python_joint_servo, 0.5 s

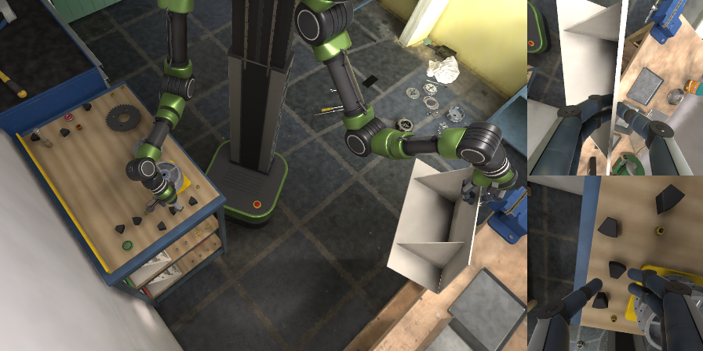R joints -5 10 81 39 -81 103, 538 -114 932, -1 0 -100, -20 -98 0, 34, tips 0 -26 145, 12 25 146, -12 25 147. L joints 60 41 104 -20 -94 -165, 342 782 1344, 2 23 -97, 7 97 23, 0, tips 0 6 145, 12 -8 146, -12 -8 146. Torso joints 810. Base. Camera 904 297 2176, -44 -9 -89, -33 94 7
right.servo_j([-0.080, 0.171, 1.416, 0.679, -1.409, 1.799])
right.gripper.move(0.034)
right.move_thumb(0.000, -0.026, 0.145)
right.move_index(0.012, 0.025, 0.146)
right.move_middle(-0.012, 0.025, 0.147)
left.servo_j([1.055, 0.711, 1.808, -0.349, -1.634, -2.887])
left.gripper.move(0.000)
left.move_thumb(0.000, 0.006, 0.145)
left.move_index(0.012, -0.008, 0.146)
left.move_middle(-0.012, -0.008, 0.146)
torso.move(0.810)
base.move(0.000, 0.000, 0.000)

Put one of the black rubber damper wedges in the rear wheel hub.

right.servo_j([-0.080, 0.170, 1.390, 0.681, -1.380, 1.783])
left.servo_j([1.054, 0.712, 1.807, -0.349, -1.635, -2.887])
left.move_thumb(0.000, -0.015, 0.133)
left.move_index(0.012, 0.013, 0.134)
left.move_middle(-0.012, 0.015, 0.133)
